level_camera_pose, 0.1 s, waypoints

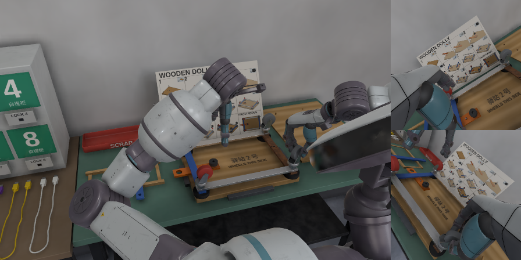R 316 644 811, 0 100 1, -61 0 79, 17, tips 22 35 153, 30 72 154, 6 73 154. L 55 559 816, 0 100 0, 25 0 -97, 119, tips 21 14 152, 30 -130 154, 6 -130 154. Base. Camera 771, -1 57 82, 100 3 0
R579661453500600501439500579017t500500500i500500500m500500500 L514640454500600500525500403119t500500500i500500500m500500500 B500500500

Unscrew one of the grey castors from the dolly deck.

R579661453500600500431500572003t502529490i499485494m501490496 B501500500
